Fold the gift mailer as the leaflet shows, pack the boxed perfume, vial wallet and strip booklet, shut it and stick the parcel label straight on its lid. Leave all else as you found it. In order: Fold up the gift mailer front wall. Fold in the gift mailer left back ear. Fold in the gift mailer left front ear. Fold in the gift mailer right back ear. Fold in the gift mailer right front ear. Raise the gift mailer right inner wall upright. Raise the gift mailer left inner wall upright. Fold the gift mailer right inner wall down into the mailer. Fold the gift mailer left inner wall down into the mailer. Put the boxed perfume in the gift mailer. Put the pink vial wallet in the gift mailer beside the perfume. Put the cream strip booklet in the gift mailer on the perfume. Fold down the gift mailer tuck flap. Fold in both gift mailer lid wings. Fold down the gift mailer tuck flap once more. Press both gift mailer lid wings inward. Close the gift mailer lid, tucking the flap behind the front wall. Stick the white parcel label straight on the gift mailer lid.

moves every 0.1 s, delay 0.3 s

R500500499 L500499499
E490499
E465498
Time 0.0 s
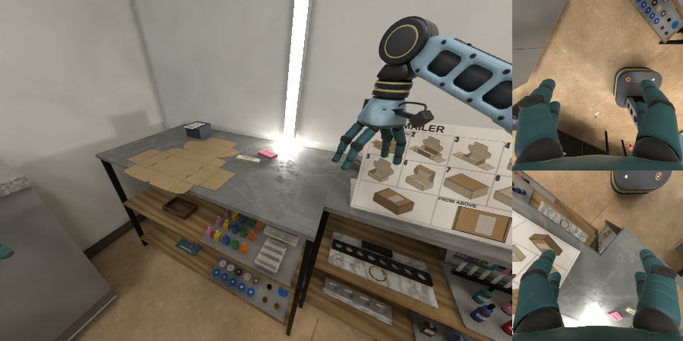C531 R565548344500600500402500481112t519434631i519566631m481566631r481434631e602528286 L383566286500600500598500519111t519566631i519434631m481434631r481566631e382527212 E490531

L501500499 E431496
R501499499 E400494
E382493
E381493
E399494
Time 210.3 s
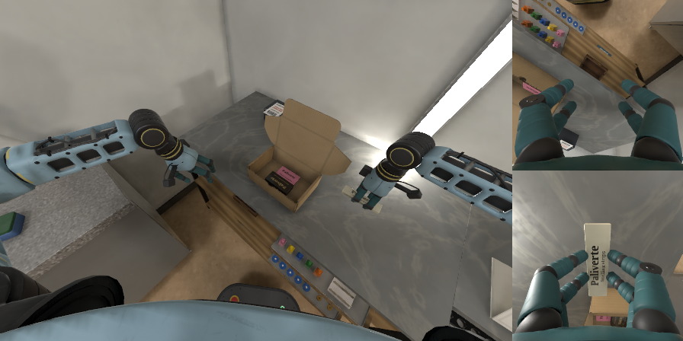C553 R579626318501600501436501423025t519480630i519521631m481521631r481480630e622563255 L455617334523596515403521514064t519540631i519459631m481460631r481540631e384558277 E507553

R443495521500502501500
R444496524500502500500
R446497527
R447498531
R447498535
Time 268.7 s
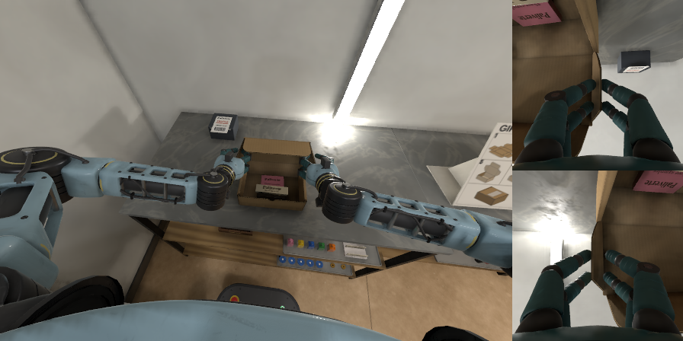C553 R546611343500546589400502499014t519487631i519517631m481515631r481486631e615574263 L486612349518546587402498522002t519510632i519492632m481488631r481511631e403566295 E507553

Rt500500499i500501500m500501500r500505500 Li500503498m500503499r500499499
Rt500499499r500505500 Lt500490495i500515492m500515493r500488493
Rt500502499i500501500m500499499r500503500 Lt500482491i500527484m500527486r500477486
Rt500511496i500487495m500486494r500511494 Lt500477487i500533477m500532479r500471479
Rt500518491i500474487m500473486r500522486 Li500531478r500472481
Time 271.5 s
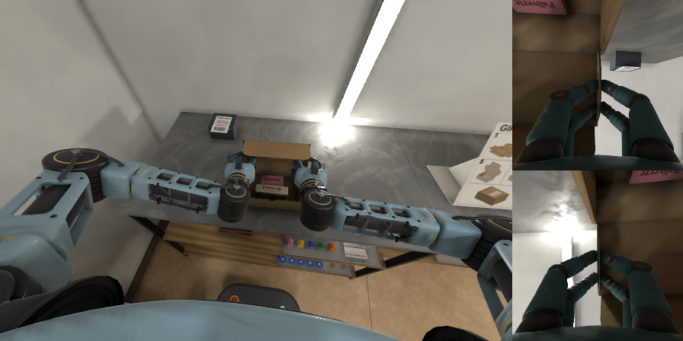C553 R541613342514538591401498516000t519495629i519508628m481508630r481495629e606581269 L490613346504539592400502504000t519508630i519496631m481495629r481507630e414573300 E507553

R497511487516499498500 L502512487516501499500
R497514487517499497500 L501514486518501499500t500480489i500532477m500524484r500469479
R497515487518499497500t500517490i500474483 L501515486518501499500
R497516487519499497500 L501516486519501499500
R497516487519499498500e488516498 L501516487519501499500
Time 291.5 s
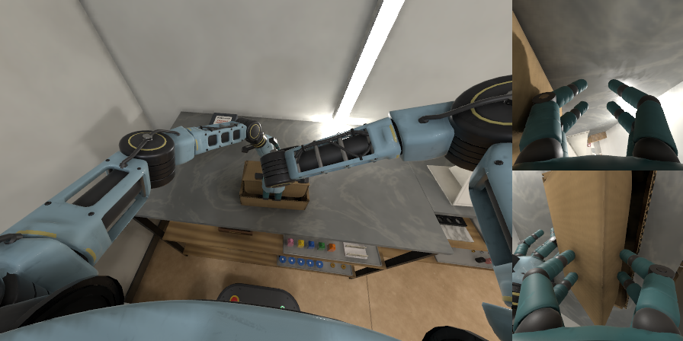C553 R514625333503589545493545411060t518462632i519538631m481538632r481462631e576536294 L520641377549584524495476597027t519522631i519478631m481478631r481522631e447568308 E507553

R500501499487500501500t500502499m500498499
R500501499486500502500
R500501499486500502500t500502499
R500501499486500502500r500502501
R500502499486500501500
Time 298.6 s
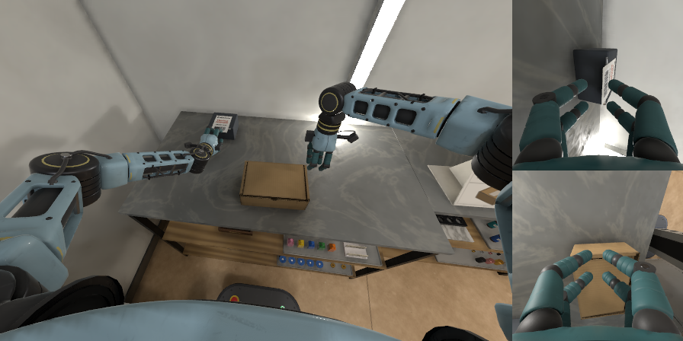C553 R549616345499599488492488401014t518485631i519515631m481515631r481485631e592542289 L457634399511534593504406534027t519522631i519478631m481478631r481522631e412573298 E507553

L502499507
hold
hold
hold
hold
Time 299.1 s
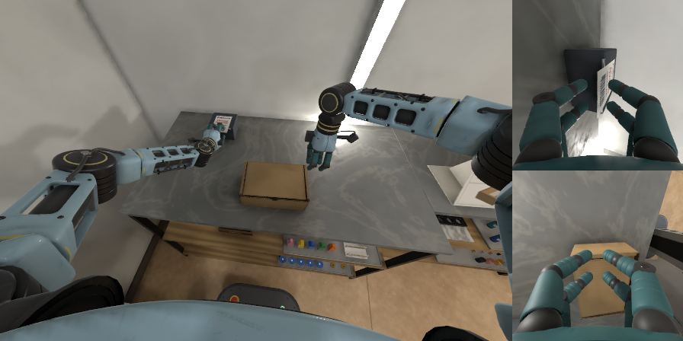C553 R549616345499599488492488401014t518485631i519515631m481515631r481485631e591542289 L458634406510534593504406534027t519522631i519478631m481478631r481522631e417574300 E507553

Lt500495500i500505500m500504500r500495500
hold
Lt500495500m500504500r500495500
Lt500495500i500505500m500504500r500494500
Lt500495500i500505500m500504500r500495500
Lt500495500m500504500r500495500
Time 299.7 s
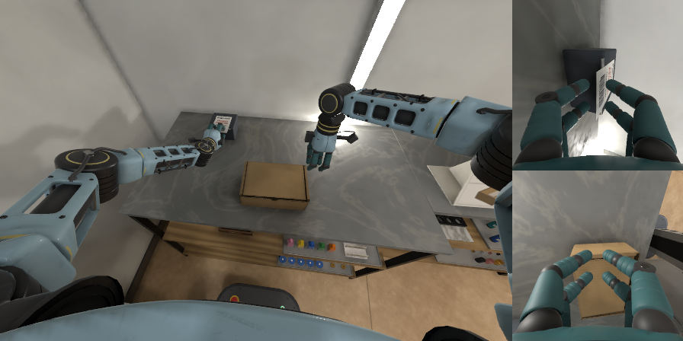C553 R549616345499599488492488401014t518485631i519515631m481515631r481485631e591542289 L458634406510534593504406534019t519517631i519482631m481482631r481518631e417574301 E507553

Lt500495500i500505500m500504500r500494500
Lt500495500i500505500m500504500r500495500
Lt500495500i500505500m500504500r500494500
Lt500499500i500505500m500504500r500497500
Li500505500m500504500r500500499
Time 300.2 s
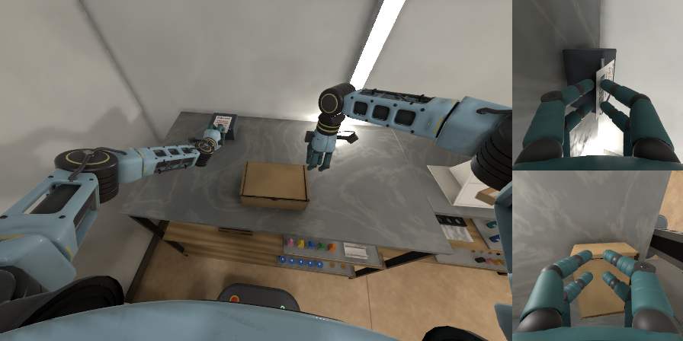C553 R549616345499599488492488401014t518485631i519515631m481515631r481485631e591542289 L458634406510534593504406534005t519510631i519489631m481487631r481510631e417574301 E507553

Li500504500m500504500
Lm500502500r500500499
Lt500490496i500511494m500511495r500485494
Lt500482491i500522486m500522487r500473486
Lt500476486i500530478m500529480r500466478
Lt500478487i500530478
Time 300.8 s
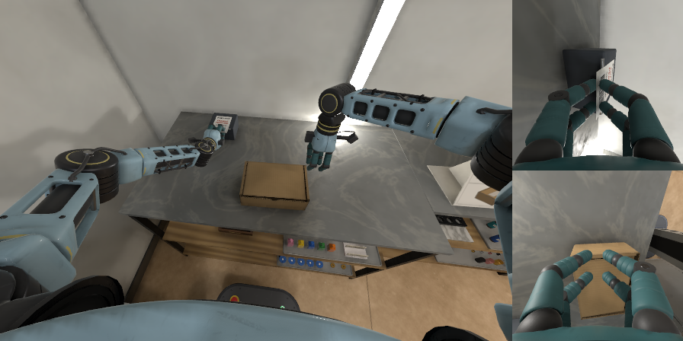C553 R549616345499599488492488401014t518485631i519515631m481515631r481485631e591542289 L458634406510534593504406534000t519509631i519494631m481494630r481509631e417574301 E507553

L500500498t500480488r500469479
L500498497
L499496495
L499493493
L499490491
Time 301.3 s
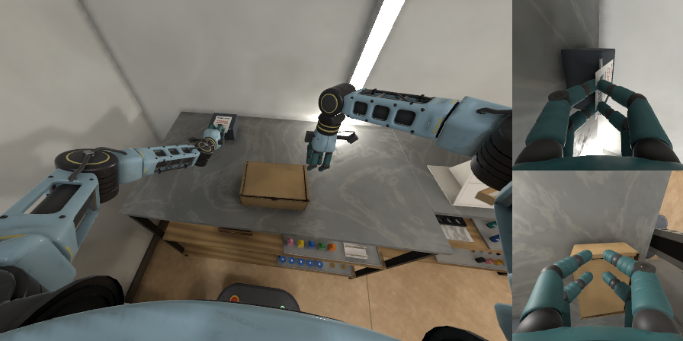C553 R549616345499599488492488401014t518485631i519515631m481515631r481485631e591542289 L458634406510534593504406534000t519506630i519495630m481495630r481506630e417574301 E507553

R500499497500500500500 L499488488
L498484486
R500499498 L499483488
L499486491
L500491494
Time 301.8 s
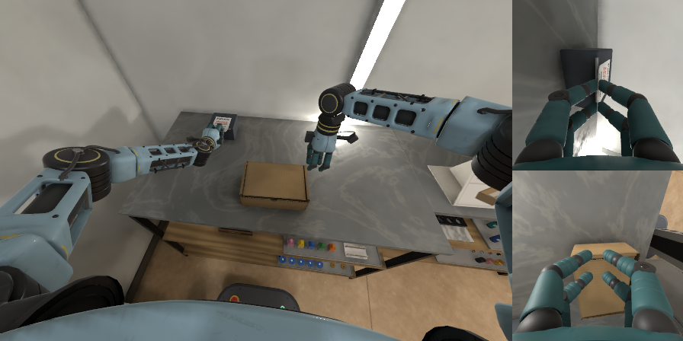C553 R549616344499599488492488401014t518485631i519515631m481515631r481485631e592542289 L458630403510534593504406534000t519506630i519496630m481495629r481505630e413571300 E507553

hold
hold
L500498498
hold
hold
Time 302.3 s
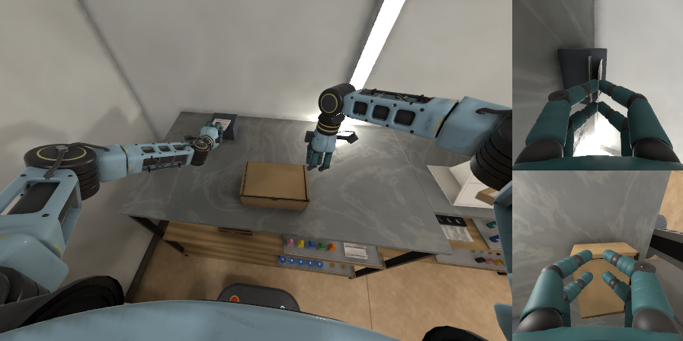C553 R549616345499599488492488401014t518485631i519515631m481515631r481485631e591543289 L458627401510535593504406534000t519506630i519496630m481495629r481505630e410569299 E507553

L501490488
L503481477499500500500
L505474467
L508474462m500528480r500471480
L513477460499500500500
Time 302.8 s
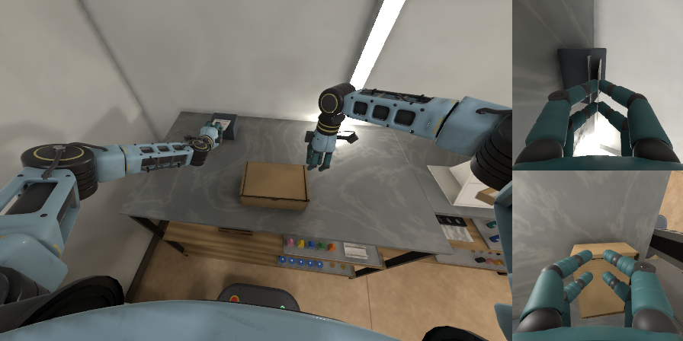C553 R549616344499599488492488401014t518485631i519515631m481515631r481485631e591542289 L458625399510535593504406534000t519506630i519496630m481495629r481505630e408567298 E507553

L517481460
L521485459499500500500
L524489459499500500500e498495499
L526491458
L528493459499499500500
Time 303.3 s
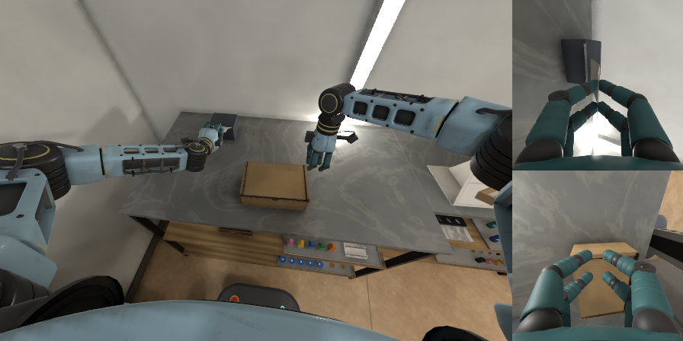C553 R549616345499599488492488401014t518485631i519515631m481515631r481485631e591543289 L463617384510536593504407536000t519506630i519496630m481495629r481506630e401563294 E507553

L529495459
L529495460
L529495461499500500500
L530495461499500500500
L531495462
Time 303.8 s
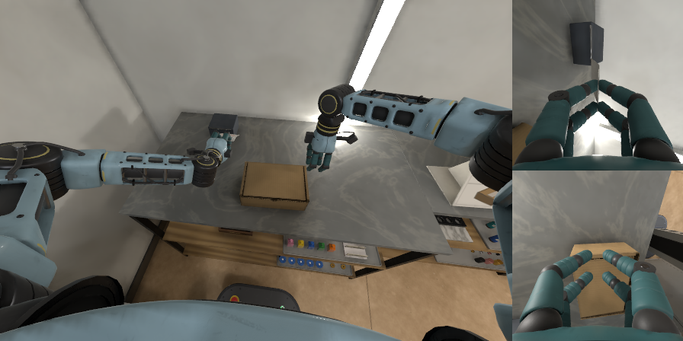C553 R549617345499599488492488401014t518485631i519515631m481515631r481485631e591543289 L474615368509537592504407537000t519506630i519496630m481495629r481506630e402563295 E507553

L533496462499500500500e523507514
L534496463
L534497465499499501500
L535498467
L536499468499499500500
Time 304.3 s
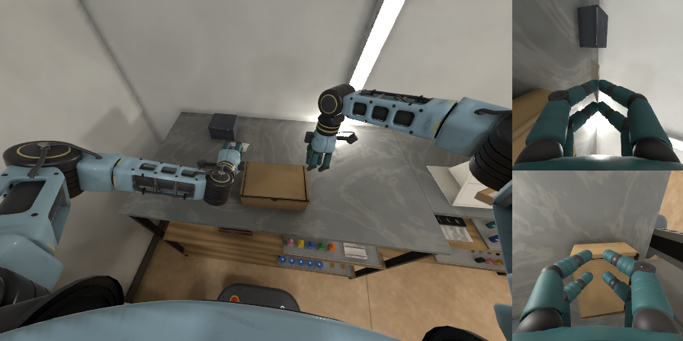C553 R549616345499599488492488401014t518485631i519515631m481515631r481485631e591543289 L485613355509538592504408538000t519506630i519496630m481495629r481505630e409565299 E507553

L536501469
L536502470499500500500
L537503471
L539503473499500500500
L540503474
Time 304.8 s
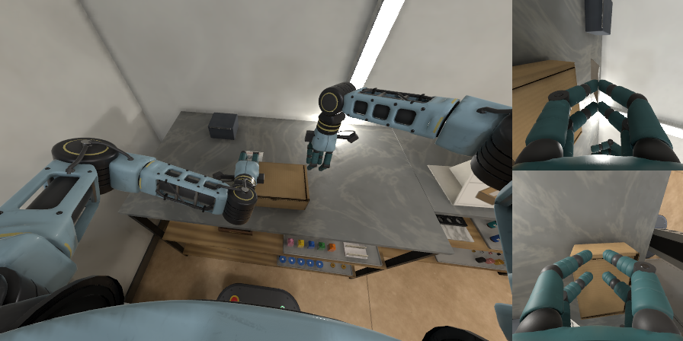C553 R549616345499599488492488401014t518485631i519515631m481515631r481485631e591542289 L499612343508539592504408539000t519506630i519496630m481495629r481505630e422570304 E507553

L541503475
L540503475499500500500
L537504475
L527503481
hold
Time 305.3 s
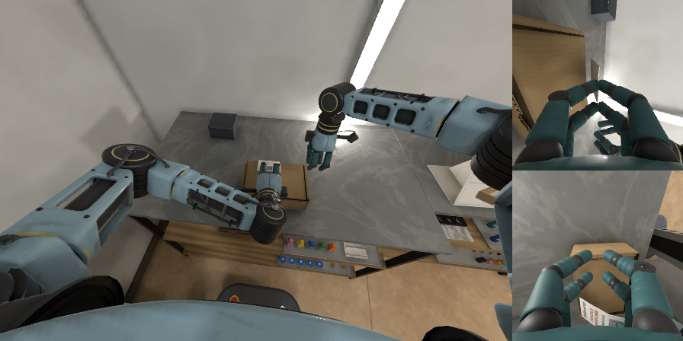C553 R549616345499599488492488401014t518485631i519515631m481515631r481485631e591542289 L514614333508540591504409540000t519506630i519496630m481495629r481505630e439576305 E507553

hold
hold
L500499499
hold
L500499500
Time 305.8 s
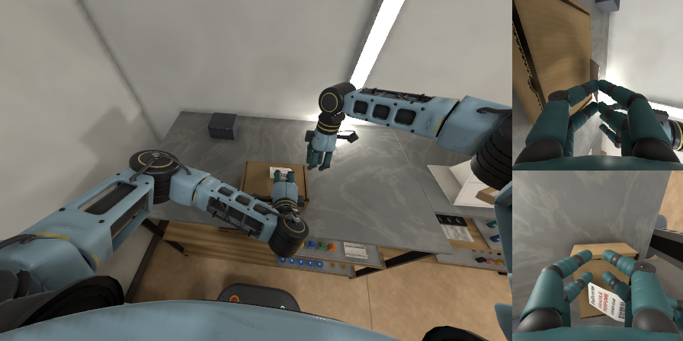C553 R549616345499599488492488401014t518485631i519515631m481515631r481485631e591542289 L521614329508541591504409541000t519506630i519496630m481495629r481505630e446578304 E507553

L501501504
L501504509
L501507509
L501510507t500481489i500530478m500528479r500471481
L500511502498500500500
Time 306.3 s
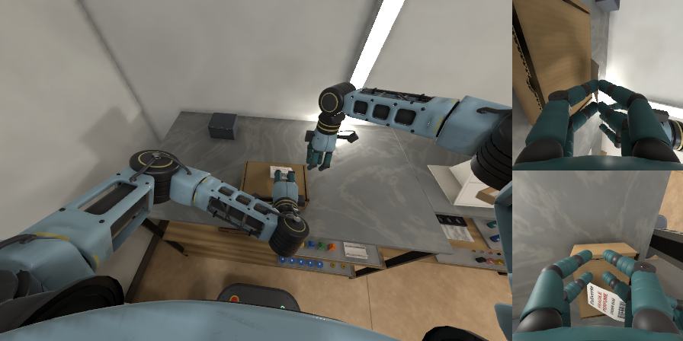C553 R549616345499599488492488401014t518485631i519515631m481515631r481485631e591542289 L521615330508541591504409541000t519506630i519496630m481495629r481505630e446578304 E507553

L501512498496500500500
L500512495494500500500
L500513493492500501500
L499513493491500501500
L499512493490500501500
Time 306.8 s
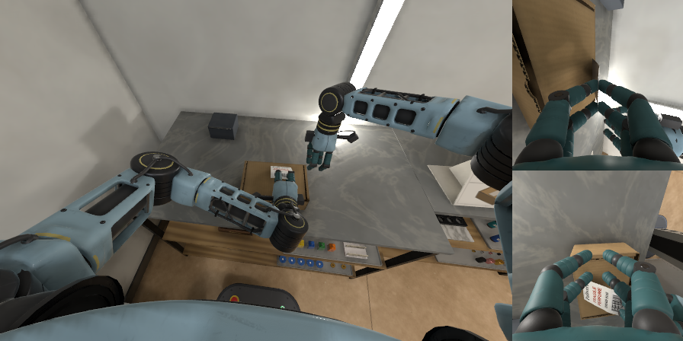C553 R549616345499599488492488401014t518485631i519515631m481515631r481485631e591542289 L522619331508544590504410544000t519506630i519496630m481495629r481506630e446580304 E507553

L499512494490500501500
L499511495491500500500e498500499
L499510496493500500500
L499508497494500500500
hold
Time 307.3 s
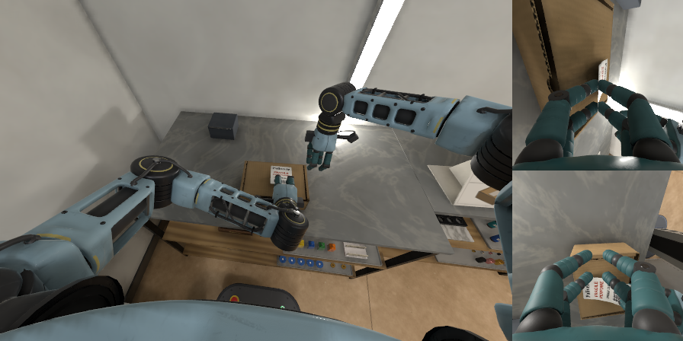C553 R549616345499599488492488401014t518485631i519515631m481515631r481485631e591542289 L522624329507555584505416554000t519506630i519496630m481495629r481506630e446581303 E507553

L499502498
hold
hold
hold
hold
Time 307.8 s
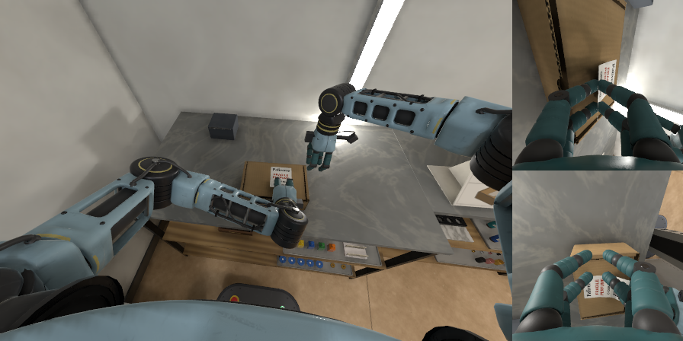C553 R549616345499599488492488401014t518485631i519515631m481515631r481485631e591543289 L522627328507559581505419559000t519506630i519496630m481495629r481506630e445582303 E507553

hold
L498499499
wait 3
R488502502502500500500 L499500499
R477505505505500500500
R467507507507500499500
R463508507508500499500
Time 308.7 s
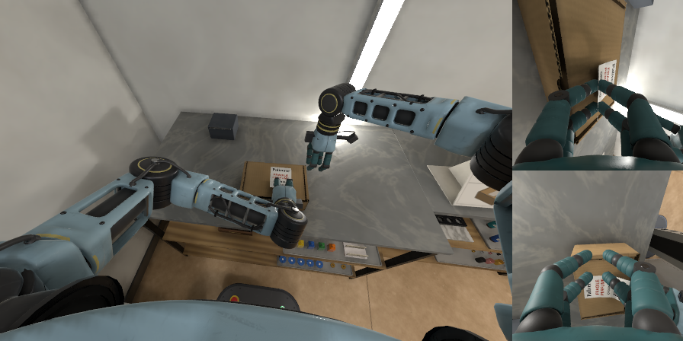C553 R549616345499599489492488401014t518485631i519515631m481515631r481485631e591543289 L521627328507559581505419559000t519506630i519496630m481495629r481506630e445582303 E507553

R462508508508500499500
R462509507508500500500
R463512506507500500500e475504509
R464516505506500500500
R469521502
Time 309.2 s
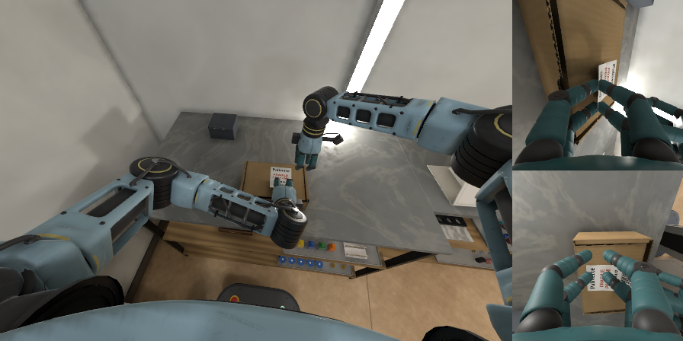C553 R536620348500600498492498400014t518485631i519515631m481515631r481485631e583544293 L521627328507559581505419559000t519506630i519496630m481495629r481506630e445582303 E507553

R475523500503500500500
R484520499
R491515499
R497510499
R499508499
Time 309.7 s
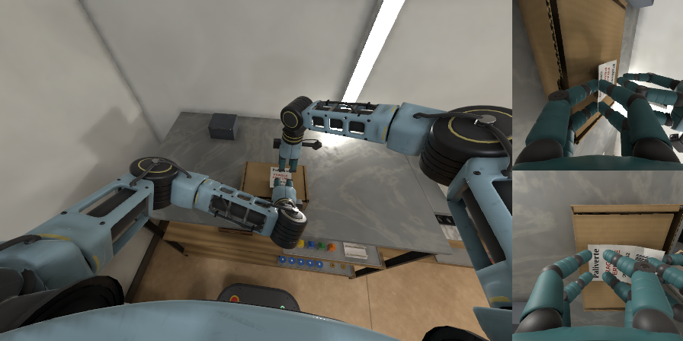C553 R525628350500600503492503400014t518485631i519515631m481515631r481485631e575548295 L521628328507559580505419559000t519506630i519496630m481495629r481506630e445582303 E507553

hold
Rm500501500
R500504499
hold
hold
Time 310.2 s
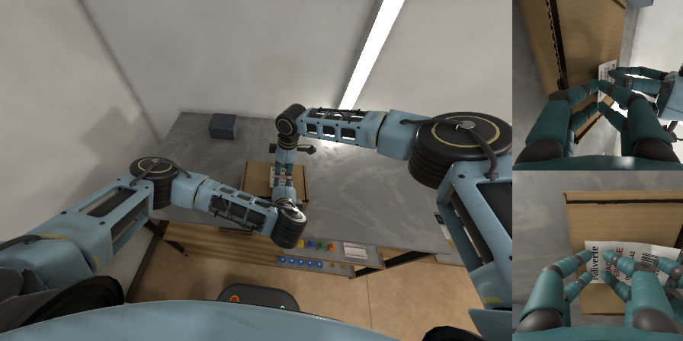C553 R524630350500600503492503400013t518485631i519514631m481514631r481485631e574550296 L521628329507559581505419559000t519506630i519496630m481496629r481506630e445582303 E507553

Rm500502500
Ri500501501m500502501
hold
Lt500486493i500524484m500522485r500478487
Rt500499500 Lt500495498i500509496m500508496r500492497
Ri500502501 Lt500501500i500499500m500499500r500501500
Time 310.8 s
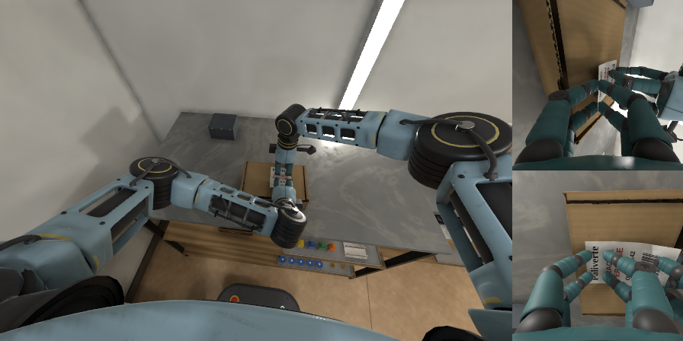C553 R524630350500600504492504400013t518485631i519515631m481515631r481485631e574550296 L521628329507559581505419559000t519506630i519496630m481496629r481506630e445582303 E507553

Lt500503500i500497500m500497500r500503500
Rt501499501 Lt500503500i500496500m500497500r500503500
Rm500502501
hold
hold
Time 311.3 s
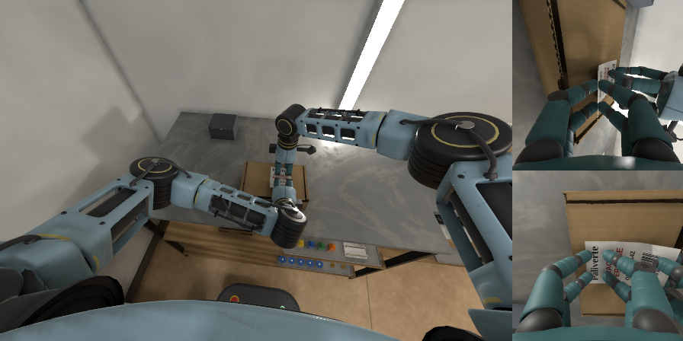C553 R524630350500600503492503400013t518485631i519514631m481515631r481485631e574550296 L521628329507559581505419559000t519508630i519494630m481493630r481508631e445582303 E507553

hold
Rm500502501
Ri500503501 L500499499
Rt500498501 L500498497i500500499
L499497493
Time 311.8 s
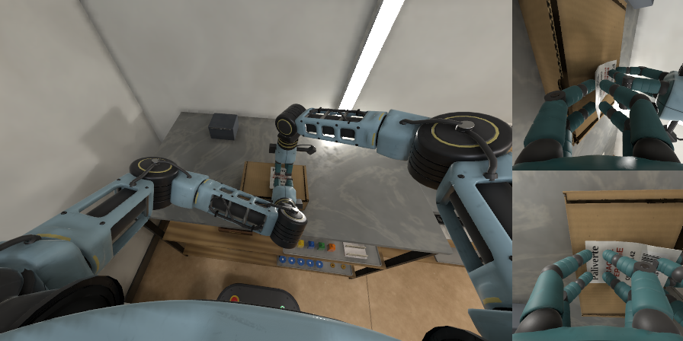C553 R524630350500600504492504400013t519485631i519515631m481515631r481485631e574550296 L521627329507559581505419559002t519510630i519491630m481491630r481510631e445582303 E507553

L499496490
Rm500502501 L498494486
L497492483
L495490482498500501500
Rt500499500i500500501 L489483481496500501500i500502499
